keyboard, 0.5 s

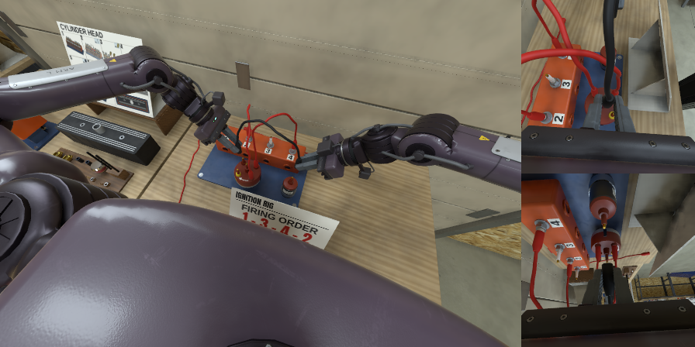R 120 461 284, -67 71 21, -30 0 -96, 16. L -77 462 349, 61 77 -21, -32 0 -95, 17. Base. Camera 1519, 0 88 48, 100 0 0

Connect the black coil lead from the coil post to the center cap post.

R> a4 f52 w1 x16 L> d15 f51 s3 x17
